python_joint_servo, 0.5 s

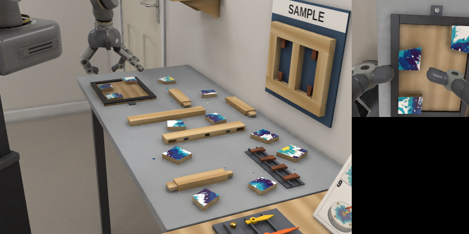R joints 8 47 20 115 -31 11 69, 576 131 900, 17 19 -97, 76 -64 1, 46, tips 0 -36 158, 30 125 157, 0 34 161, -30 124 157. Torso joints 889. Base. Camera -577 -792 1355, 80 44 -40, 48 -88 0
arm.servo_j([0.140, 0.822, 0.354, 2.004, -0.535, 0.199, 1.203])
arm.gripper.move(0.046)
arm.move_thumb(0.000, -0.036, 0.158)
arm.move_index(0.030, 0.125, 0.157)
arm.move_middle(0.000, 0.034, 0.161)
arm.move_ring(-0.030, 0.124, 0.157)
torso.move(0.889)
base.move(0.000, 0.000, 0.000)

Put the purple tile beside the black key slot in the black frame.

arm.servo_j([0.150, 0.815, 0.367, 2.002, -0.532, 0.217, 1.188])
arm.move_middle(0.000, 0.033, 0.160)
arm.move_ring(-0.030, 0.125, 0.157)
